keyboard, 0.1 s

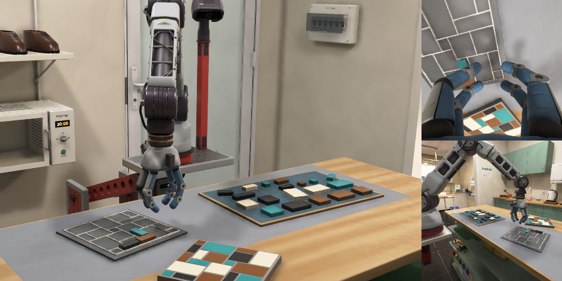R -113 494 1384, 0 100 0, 81 0 59, 31, tips 18 -24 147, 18 24 147, -18 23 146, -18 -23 147. Camera 570, 1 23 97, 100 -2 0

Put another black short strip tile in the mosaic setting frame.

> d14 w14 e4
